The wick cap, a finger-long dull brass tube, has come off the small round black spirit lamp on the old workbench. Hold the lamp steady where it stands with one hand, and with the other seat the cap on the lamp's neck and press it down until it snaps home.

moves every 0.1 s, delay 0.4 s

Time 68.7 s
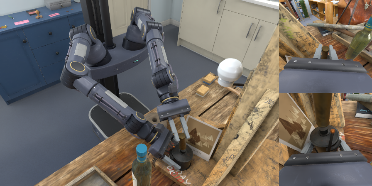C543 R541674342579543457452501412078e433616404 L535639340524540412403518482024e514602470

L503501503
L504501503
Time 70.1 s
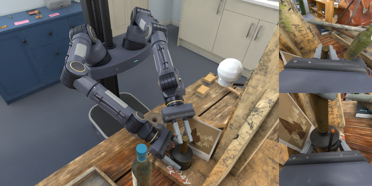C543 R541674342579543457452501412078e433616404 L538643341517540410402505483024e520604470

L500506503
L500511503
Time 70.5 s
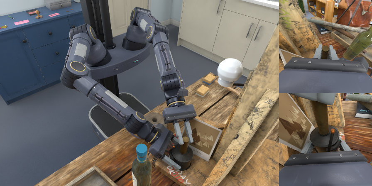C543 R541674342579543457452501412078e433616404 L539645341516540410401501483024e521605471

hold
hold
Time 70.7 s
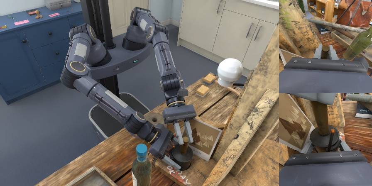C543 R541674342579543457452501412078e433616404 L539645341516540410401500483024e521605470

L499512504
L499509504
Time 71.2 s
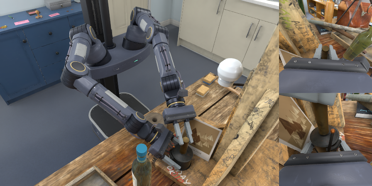C543 R541674342579543457452501412078e433616404 L539645341516538409401500483024e521606470

L499503504
L499500504
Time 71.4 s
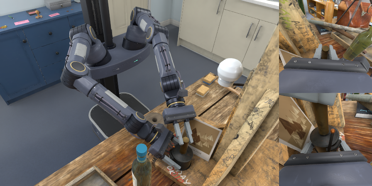C543 R541674342579543457452501412078e433616404 L539645341516538409401501483024e521606470

L499499504
hold
L499500504
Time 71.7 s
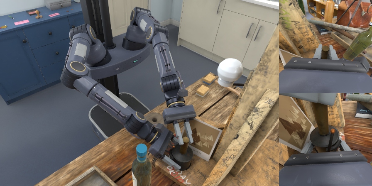C543 R541674342579543457452501412078e433616404 L539645341516538409401501483024e521606470

R500501501500500501500 L499501503
hold
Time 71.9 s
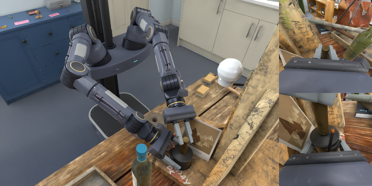C543 R541674342579543457452501412078e433616404 L539645341516539409401501483024e521606470

hold
hold
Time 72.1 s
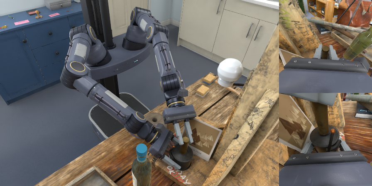C543 R541674342579543457452501412078e433616404 L539645341516540410401501483024e521605470

R500501501500500501514 L499501504501500500536
R500501501500500501509
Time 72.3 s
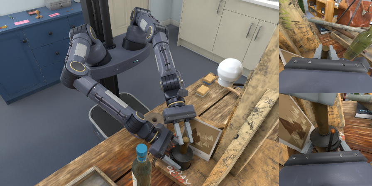C543 R541674342579543457452501412078e433616404 L539645341516540410401501483024e521605470

hold
hold
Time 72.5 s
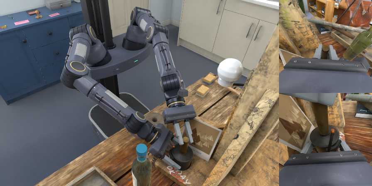C543 R541674342579543457452501412078e433616404 L539645341516540410401501483024e521606470

L500500503
hold
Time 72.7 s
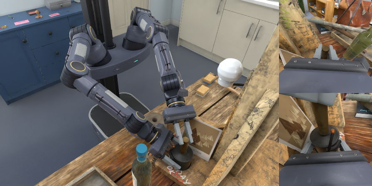C543 R541674342579544457452501412078e433615404 L539645341516540410401501483024e521605470

hold
hold
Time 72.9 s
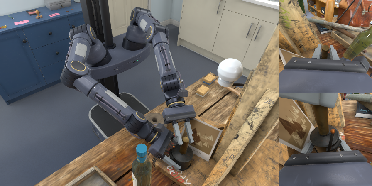C543 R541674342579544457452501412078e433615404 L539646341516540410401501483036e521605470

R500498502
hold
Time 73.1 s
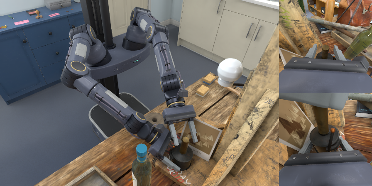C543 R541675342579544457452501412092e433615404 L539646341516541410401501483060e521605470

L498497504
L497495508
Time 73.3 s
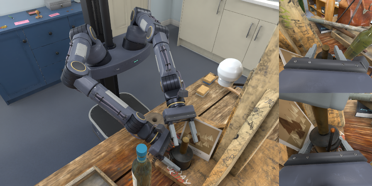C543 R541675342579544457452501412087e433615404 L539646341516541410401501483060e521605471

R499497502 L496491515
R496496504 L496489522
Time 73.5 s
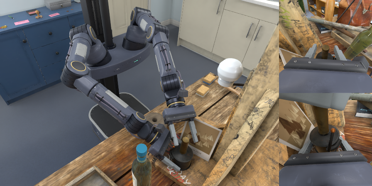C543 R541675342579544457452500412087e433615404 L539646341516541410401501483060e521605471

R492494506 L495485529
R487492508 L494481535
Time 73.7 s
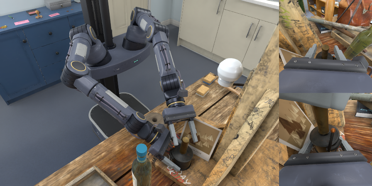C543 R541675342579544457452500412087e433615404 L539645341516541410401501483060e521604471

R481489511 L494478540
R475485515 L494478542e471457520
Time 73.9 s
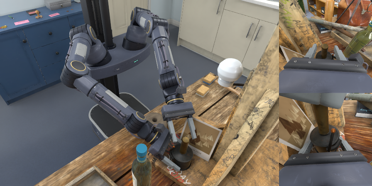C543 R540674343579544457452500412087e433615404 L538643345516541410401501483060e520597472

R470482519 L494479541e475463521
R466480520 L493481537500500500500e482469521
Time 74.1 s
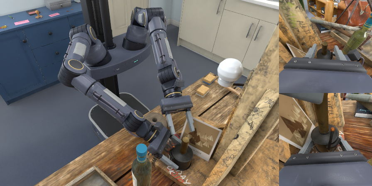C543 R538673344579544457452500412087e431613404 L537640351516540410401501483060e516587474

R467481520 L495486529e489478517
R470482518 L496490519
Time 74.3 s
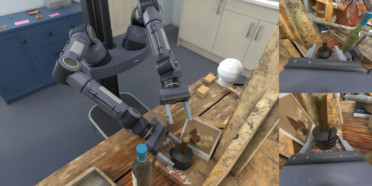C543 R534671346579544457452500412087e427610404 L536635359516540410401501483060e510576478

R476485515 L497494511
R483489511
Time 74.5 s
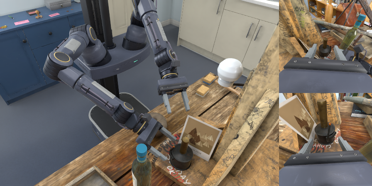C543 R527667350579544457452500412087e420605405 L534631368516540410402501483060e503567483

R491494507 L500500502
hold
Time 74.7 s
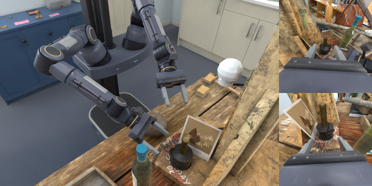C543 R520663354579544457452500412087e412600406 L534628373516540410402500483060e500562487

R500499502
hold
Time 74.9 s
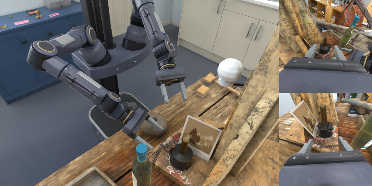C543 R515660356579544457452500412087e406596408 L533627375516540410402501483060e499560488

hold
hold
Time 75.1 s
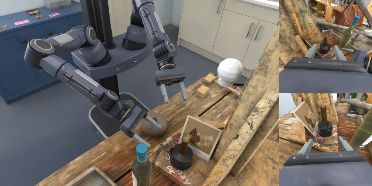C543 R513659358579544457452500412087e404594409 L533627375516540410402501483060e499560489

hold
L500499501
